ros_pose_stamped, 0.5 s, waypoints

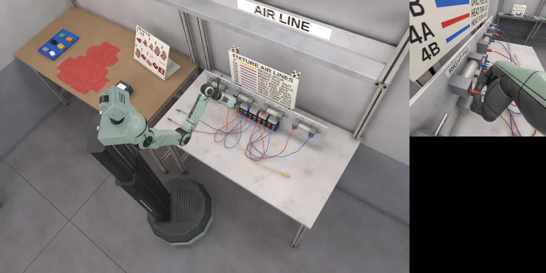R 578 451 183, 22 45 -87, 78 -61 -12, 0, tips 23 41 129, 25 66 131, 8 54 76, -13 51 67. Base. Camera 609 -826 1925, -12 50 -86, 99 -2 -15
pose: {position: {x: 0.5781, y: 0.4513, z: 0.1829}, orientation: {x: -0.875, y: -0.409, z: -0.199, w: 0.163}}
gripper: {position: 0.0000}
thumb: {thumb_x: 0.0227, thumb_y: 0.0412, thumb_z: 0.1287}
index: {index_x: 0.0246, index_y: 0.0662, index_z: 0.1311}
middle: {middle_x: 0.0080, middle_y: 0.0537, middle_z: 0.0756}
ring: {ring_x: -0.0134, ring_y: 0.0514, ring_z: 0.0670}
base: {forward: 0.0000, left: 0.0000, turn_left: 0.000}

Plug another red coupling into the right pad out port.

pose: {position: {x: 0.5831, y: 0.4586, z: 0.1845}, orientation: {x: -0.875, y: -0.409, z: -0.200, w: 0.163}}
thumb: {thumb_x: 0.0271, thumb_y: 0.0650, thumb_z: 0.1146}
index: {index_x: 0.0296, index_y: 0.0443, index_z: 0.1160}
middle: {middle_x: 0.0080, middle_y: 0.0538, middle_z: 0.0755}
ring: {ring_x: -0.0134, ring_y: 0.0519, ring_z: 0.0673}
base: {forward: -0.0001, left: 0.0000, turn_left: 0.000}
